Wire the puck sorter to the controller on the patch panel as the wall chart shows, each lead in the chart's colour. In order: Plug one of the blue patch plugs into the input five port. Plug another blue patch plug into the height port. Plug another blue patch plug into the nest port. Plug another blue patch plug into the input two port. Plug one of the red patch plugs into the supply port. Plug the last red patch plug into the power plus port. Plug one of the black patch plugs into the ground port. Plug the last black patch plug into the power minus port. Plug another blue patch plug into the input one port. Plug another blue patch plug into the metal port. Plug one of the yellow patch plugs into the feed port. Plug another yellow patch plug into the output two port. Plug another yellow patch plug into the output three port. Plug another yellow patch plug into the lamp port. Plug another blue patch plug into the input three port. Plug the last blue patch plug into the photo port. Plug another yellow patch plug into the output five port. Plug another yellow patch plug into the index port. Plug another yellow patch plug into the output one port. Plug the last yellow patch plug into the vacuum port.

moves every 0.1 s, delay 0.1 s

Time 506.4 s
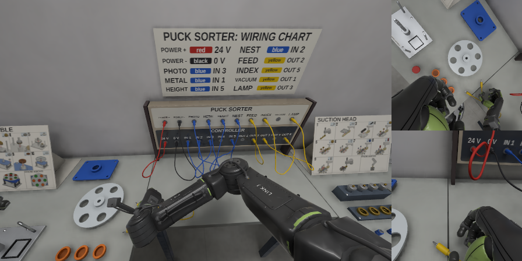C536 R446643320450585517531500595014t517526607i517567608m506543575r490541566l479540559e531593318 L405571285585549521553418478014t517474607i517433607m506456574r490460566l479461560e370555198 E483536

hold
R498503500
R494508501500501501500e496511493
R490513502e494518488
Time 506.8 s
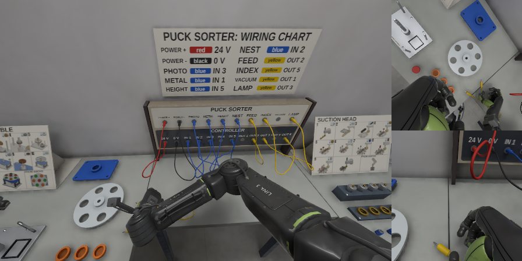C536 R445645321450585517532500595014t517526607i517567608m506543575r490541566l479540559e531594317 L405571285585549521553418478014t517474607i517433607m506456574r490460566l479461560e370555198 E483536

R489517502500501500500
R491516502
R495514501
R499510500
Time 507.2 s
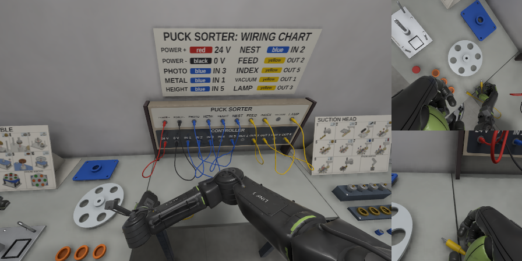C536 R441652322450585517532500595014t517526607i517567608m506543575r490541566l479540559e528599313 L405571285585549521553418478014t517474607i517433607m506456574r490460566l479461560e370555198 E483536

R501507500
hold
R502501499i500501500
Rt500505500i500495500
hold
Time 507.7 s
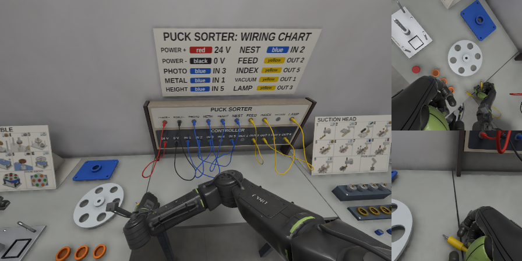C536 R440654322450585517532500595014t518526607i517567608m506543575r490541566l479540559e528600312 L405571285585549521553418478014t517474607i517433607m506456574r490460566l479461560e370555198 E483536

hold
Rt500503500i501495500
Ri501495500
R501499500i501495500
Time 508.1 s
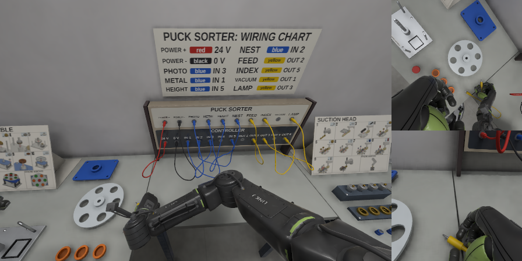C536 R440654322450585517532500595006t518531606i518561608m506543575r490541566l479540559e528600312 L405571285585549521553418478014t517474607i517433607m506456574r490460566l479461560e370555198 E483536

R501497500t499503500i500495500
R501494500t499503500i500495500
R501491500t500502498i500497498m500500499
R502486500t501510495i502490494m500500497r500500498l500500498
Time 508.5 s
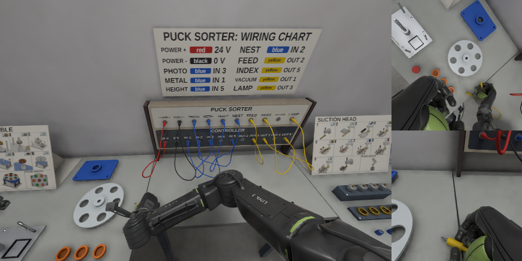C536 R440652322450585517532500595002t517533607i518557609m506543575r490541566l479540559e528600312 L405571285585549521553418478014t517474607i517433607m506456574r490460566l479461560e370555198 E483536

R502483500t502517490i503484489r500500497
R501487500t502518490i503483489m500500497l500500497e498493504
Rm500500497r500500497
Rt502516492i502485491m500500497r500500497l501501498
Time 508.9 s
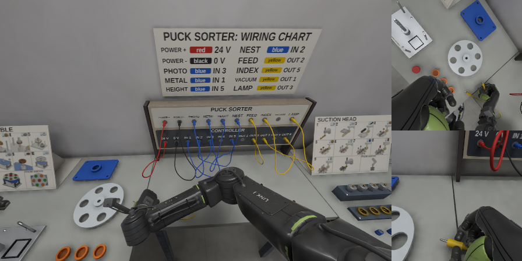C536 R440647322450585517533500595000t517534606i520556608m506543571r490541563l479540557e528597314 L405571285585549521553418478014t517474607i517433607m506456574r490460566l479461560e370555198 E483536

Rt502511494i501489493m500500497l501501498
Rt502507496i501492495m500500497r500500497l501501498
Rm500500497l500500498
Rm500500497r500501497l500500498
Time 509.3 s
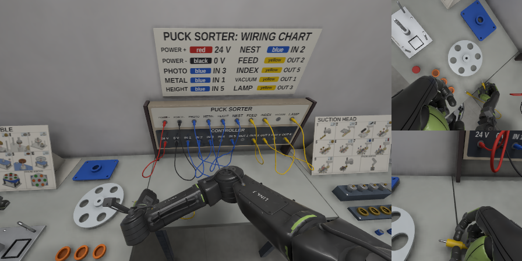C536 R440647322450585517532500595000t517534606i521556608m506543567r490541560l479541554e528597314 L405571285585549521553418478014t517474607i517433607m506456574r490460566l479461560e370555198 E483536

Rm500500497l500500498
hold
R501503500t501508496m500501498r500501498l500501499
R501509500
